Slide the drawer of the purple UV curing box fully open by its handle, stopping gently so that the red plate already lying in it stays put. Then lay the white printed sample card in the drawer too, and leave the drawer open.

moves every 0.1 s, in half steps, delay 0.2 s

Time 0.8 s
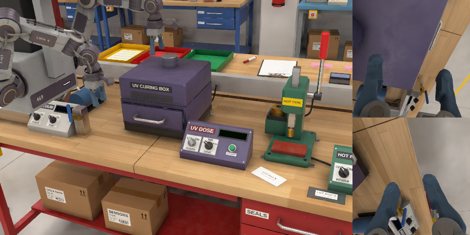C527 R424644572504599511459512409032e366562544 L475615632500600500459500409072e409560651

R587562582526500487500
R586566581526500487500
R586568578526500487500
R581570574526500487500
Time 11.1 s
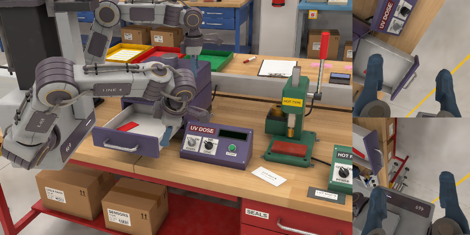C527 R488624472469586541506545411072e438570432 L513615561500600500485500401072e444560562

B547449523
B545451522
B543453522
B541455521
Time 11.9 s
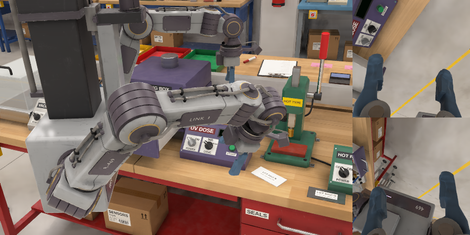C527 R527624438464586537518545413072e483570391 L539615529500600500498500400072e471560521

B528469514
B524473512
B521477510
B517480509
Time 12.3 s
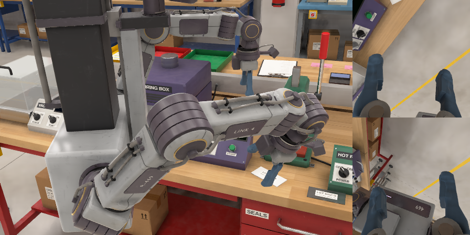C527 R540624428462586535521545413072e500570378 L549615519500600500502500400072e482560507

B513484507
B510489505
B506494503
B503497501
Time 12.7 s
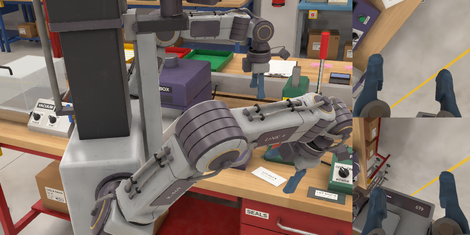C527 R550624421461586534524545414072e510570371 L556615512500600500506500400072e489560499

hold
hold
hold
L502512504500504500500
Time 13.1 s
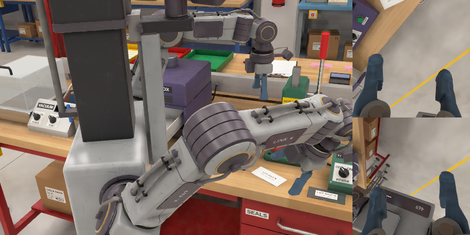C527 R552624419461586534525545414072e512570369 L557616511500600500506500400072e490560498

L505528510501510501500
L509556522502520504500
L512580534503528506500
L515604542503536508500
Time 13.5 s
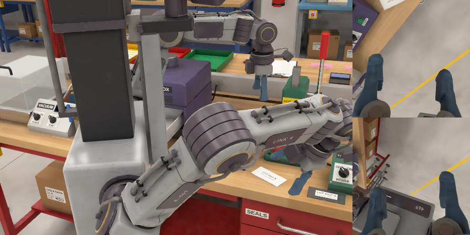C527 R552624420461586534525545414072e512570369 L557616512500600500505500400072e491560498

L518618548503542508500
L520624549503546508500
L520628552504546507500
L520628552504546507500
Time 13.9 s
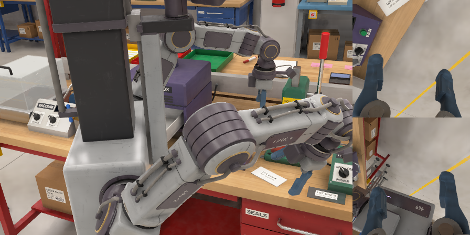C527 R552624419461586534525545414072e512570369 L560632518496600502486501401072e499565499

L520630552504548507500
L520628552504548507500
L520630552506548508500
L520630552506546508500
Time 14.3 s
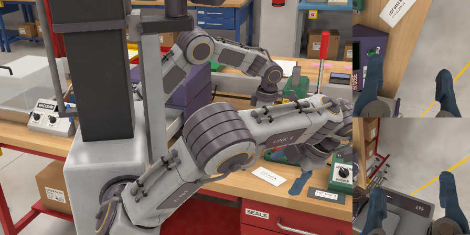C527 R552624419461586534525545414072e512570369 L564653526492600505461501408072e511574501

L520628552504546507500
L520622549504544507500
L518612548504540504500
L515590536504532504500
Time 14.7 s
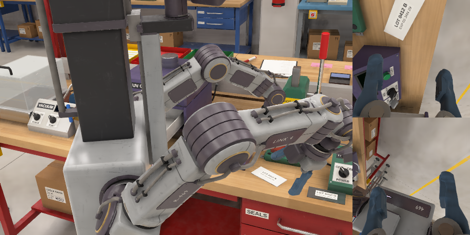C527 R552624419461586534525545414072e512570369 L566671534489599509441501420072e522589504

L511564527503524503500
L505538515
L503518508
hold
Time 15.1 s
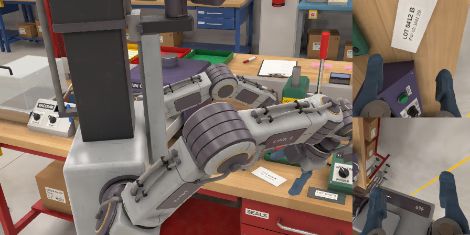C527 R552624419461586534525545414072e512570369 L569690541487598514424499435072e527604507

hold
hold
L506512497
L511526491
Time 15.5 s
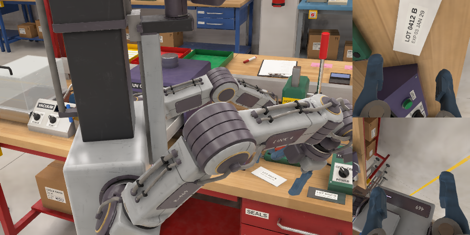C527 R552624419461586534525545414072e512570369 L570692542488598515422500437072e527606508

L519548485500498500500
L524566481501496499500
L521574484
L514572488
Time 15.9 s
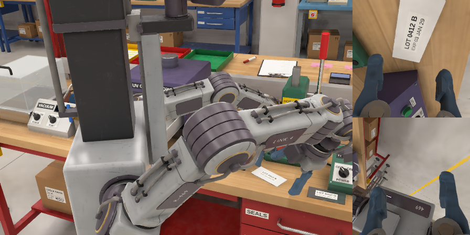C527 R552624420461586534525545414072e512570369 L572697540487598515422499437072e528609508

L508558494499498499500
L504546498
L503530500
L500520500
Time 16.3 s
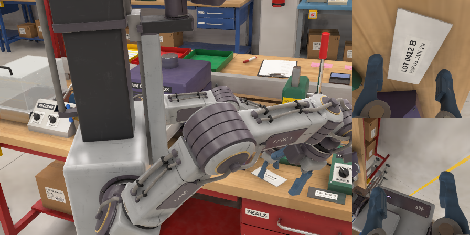C527 R552624419461586534525545414072e512570369 L574708539487598515423500436072e529621509

hold
hold
L500502500500500500480
hold
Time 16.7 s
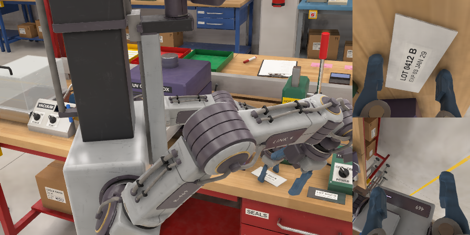C527 R552624419461586534525545414072e512570369 L574711539488598514424500435072e528625510

hold
hold
hold
hold
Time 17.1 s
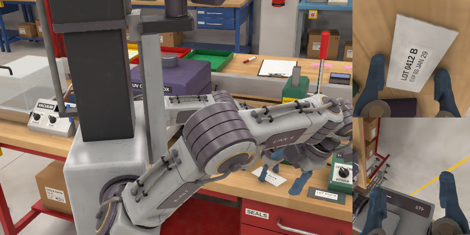C527 R552624420461586534525545414072e512570369 L575710539488598514424500435062e528625510

L499506499500500500492
hold
L499504499
L499498499500500500504
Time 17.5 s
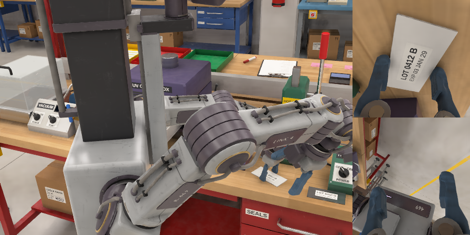C527 R552624420461586534525545414072e512570369 L575710539488598514424500435055e528625510

L499488499
L499464499
L500442500
L500434500
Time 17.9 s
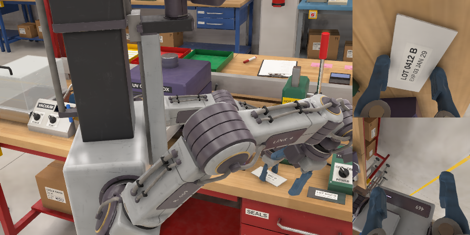C527 R552624419461586534525545414072e512570369 L575710538488598514424500435055e529624510

L500444500
L499462501
hold
hold
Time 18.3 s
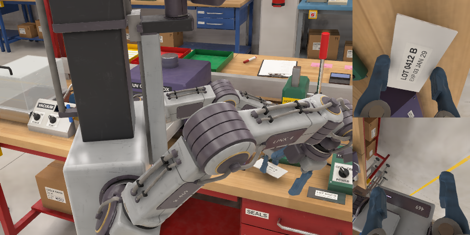C527 R552624419461586534525545414072e512570369 L574700538488598514424500436055e529615508

hold
hold
L500486500
L500470500
L500438500
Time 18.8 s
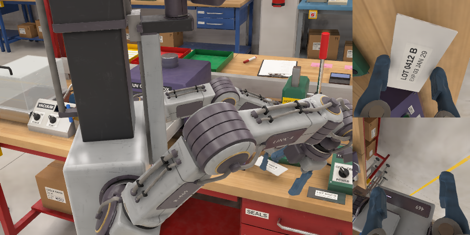C527 R552624419461586534525545414072e512570369 L574698539488598514424500435055e529614508

L501410499500498500500
L500384500
L496372502500496503500
L482378508500496503500
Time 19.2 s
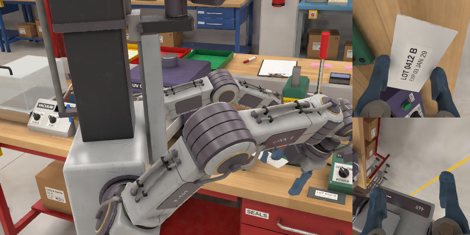C527 R552624419461586534525545414072e512570369 L575688538488598514424501435055e528607507

L466394515500496503500
L437424529
L412452541499496501500
L391476551
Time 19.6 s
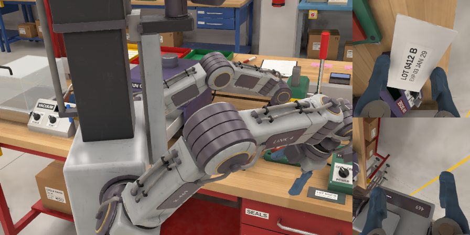C527 R552624419461586534525545414072e512570369 L572671540488598514425500434055e524593506

L377490557500496500500
L372496560501496501500
L369498560501496501500
L369500560500496503500
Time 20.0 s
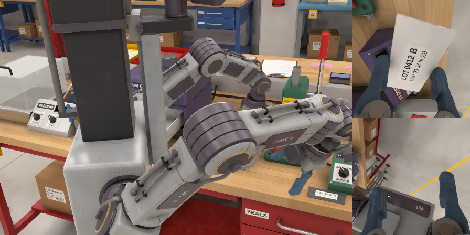C527 R552624419461586534525545414072e512570369 L557665547488598514426500433055e518583504

L369500560500496503500
L367500562
L367500562501496501500
L369500563500496500500
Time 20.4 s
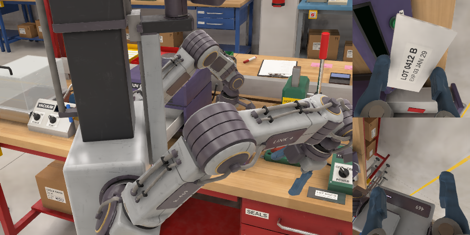C527 R552624419461586534525545414072e512570369 L533665558487598514427500431055e513577505

L367500562
L369500560501496501500
L369500560501496501500
L369500560
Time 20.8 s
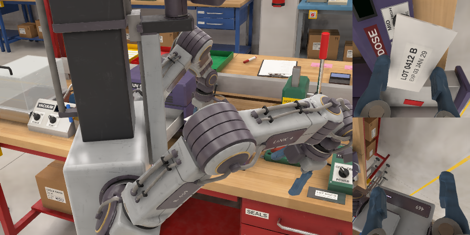C527 R552624419461586534525545414072e512570369 L512665569487598513429500430055e509575511

L369500560501496501500
L369500560
L369500560500496503500
L370500562
